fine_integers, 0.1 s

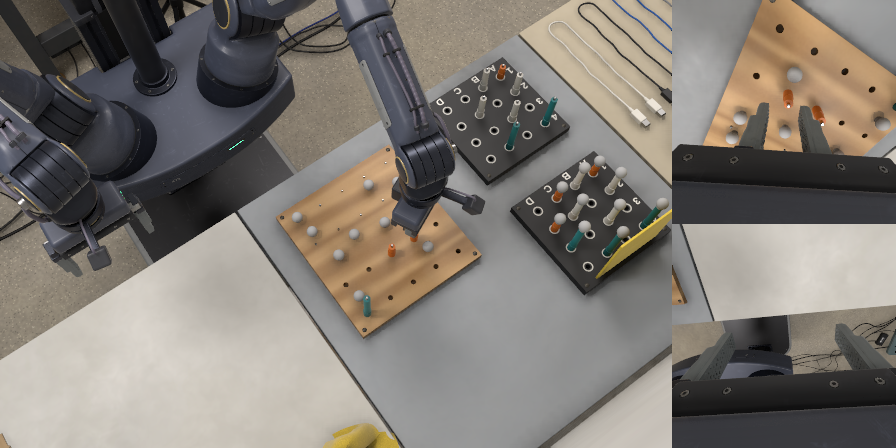R 385 -225 1059, 0 0 -100, 0 -100 0, 110. L 557 219 883, -1 0 -100, 43 -90 -1, 32. Base. Camera 939 -141 2063, -36 19 -92, 56 83 -5
38483,-22543,105938,-31414,2,29,11000,55718,21933,88264,-30599,-6917,97,3202,0,0,0

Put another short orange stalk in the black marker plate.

38477,-22534,105942,-31412,1,17,11000,56001,21376,87789,-30649,-6909,39,3202,3,-3,-1
